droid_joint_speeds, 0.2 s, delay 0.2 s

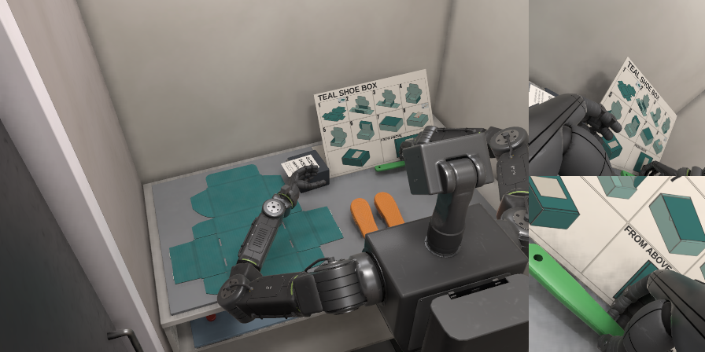R joints 92 37 -123 65 76 -29 45, 688 -287 41, 3 0 -100, 100 0 3, 14, tips 13 26 104, 18 53 105, 4 53 104, -10 52 102, -23 50 92. L joints 37 43 -46 95 132 -17 13, 582 76 184, 0 -100 0, -100 0 0, 54, tips 13 -6 104, 18 -72 105, 3 -72 105, -11 -73 102, -23 -74 91. Torso joints 729. Base. Camera -482 440 1203, 73 -13 -67, -26 -96 -9

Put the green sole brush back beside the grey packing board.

[-0.09, -0.05, 0.02, -0.11, 0.01, 0.05, -0.03, 0.99, 0.000, 0.000, 0.000, 0.000, 0.000, 0.000, 0.000, 0.000, 0.000, 0.000, 0.000, 0.000, 0.000, 0.000, 0.000, 0.00, 0.00, 0.00, 0.00, 0.00, 0.00, 0.00, 0.34, 0.000, 0.000, 0.000, 0.000, 0.000, 0.000, 0.000, 0.000, 0.000, 0.000, 0.000, 0.000, 0.000, 0.000, 0.000, 0.000, 0.000, 0.000, 0.00]
